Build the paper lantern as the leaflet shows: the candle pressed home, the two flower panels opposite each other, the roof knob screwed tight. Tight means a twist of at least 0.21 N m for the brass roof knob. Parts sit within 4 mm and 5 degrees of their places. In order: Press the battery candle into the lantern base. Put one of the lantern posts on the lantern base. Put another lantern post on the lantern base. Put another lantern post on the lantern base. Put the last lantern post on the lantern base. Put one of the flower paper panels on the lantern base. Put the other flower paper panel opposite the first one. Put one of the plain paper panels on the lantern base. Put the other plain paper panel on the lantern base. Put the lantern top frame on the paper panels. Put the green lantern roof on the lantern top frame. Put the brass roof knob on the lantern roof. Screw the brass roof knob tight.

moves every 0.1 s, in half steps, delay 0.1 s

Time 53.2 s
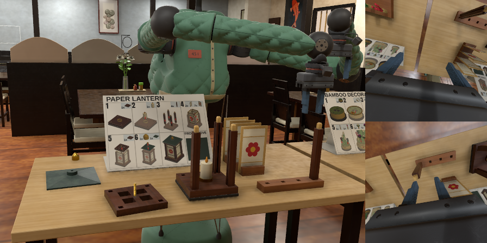C512 R609550543499600500404499474041e486477573 L647525599500600501404500472110e703521698

R515520504
R504512505
hold
hold
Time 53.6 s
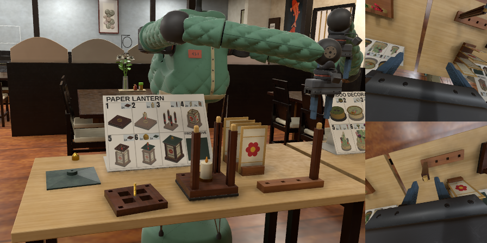C512 R615554544500600500404500474041e492480574 L646525598500600501404500472110e703521698

hold
R498508501
R498520501
R497538502
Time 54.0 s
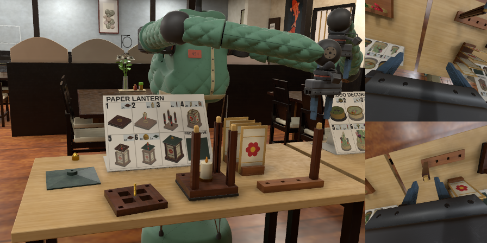C512 R615555544500600500404500474041e492481574 L647525599500600501404500472110e703521698

R496548501
R496558501
R497558500
R498544501
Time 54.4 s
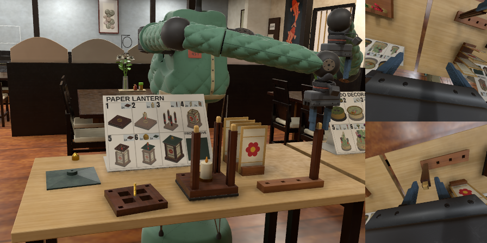C512 R615566544500600500404500474041e493486573 L647525598500600501404500472110e703521698

R498526504
R498510504
hold
hold
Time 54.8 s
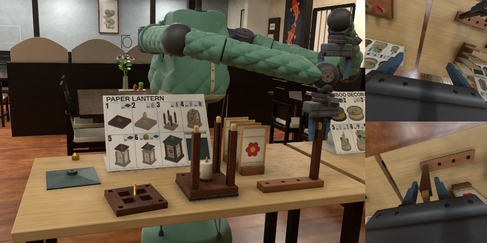C512 R615573544500600500404500474041e494490573 L647525598500600501404500472110e703521698

R496498501500500500460
R497498500500500500460
R498496501500500500460
R497496502500500500460
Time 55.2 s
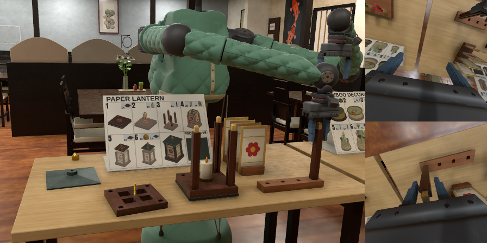C512 R615573544500600500404500474029e494491574 L647525598500600501404500472110e703521698

R497496502
hold
R498490501
R497480502
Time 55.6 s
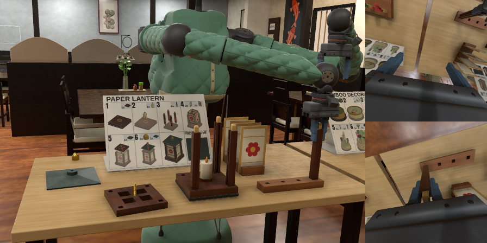C512 R615573544500600500404500474021e494491574 L647525598500600501404500472110e703521698

R497460502
R496438501
R486418498502504499500e501466502
R469408495502510499500
